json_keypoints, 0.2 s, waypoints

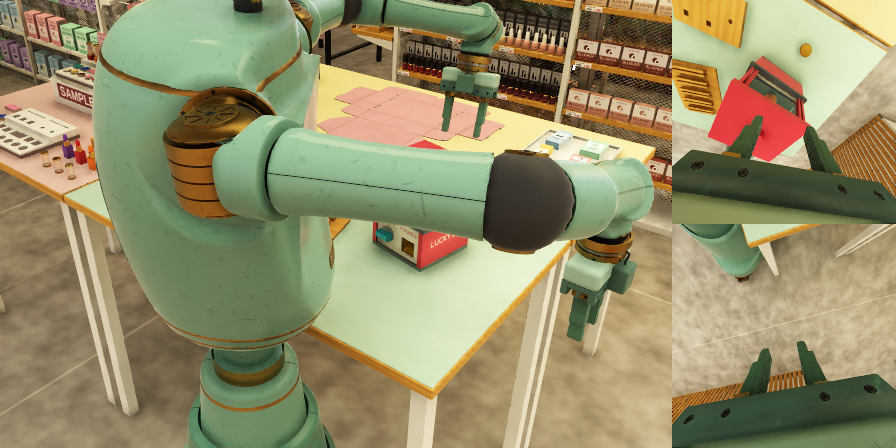R 507 -130 223, 0 0 -100, 61 80 0, 37. L 393 449 263, -12 -26 -96, 91 -41 0, 57. Base. Camera 206 -884 831, -5 85 -52, 100 6 0
{"right": {"points": [507.1, -129.9, 342.6, 490.2, -152.8, 222.6, 524.4, -107.7, 222.6]}, "left": {"points": [407.9, 479.5, 378.6, 428.7, 432.8, 263.3, 358.2, 464.9, 263.6]}, "base": [0.0, 0.0, 0.000]}

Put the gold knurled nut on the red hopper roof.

{"right": {"points": [506.9, -130.1, 342.5, 490.0, -152.8, 222.6, 524.2, -107.8, 222.5]}, "left": {"points": [428.7, 492.5, 353.1, 463.7, 464.8, 235.2, 386.9, 475.6, 235.3]}}
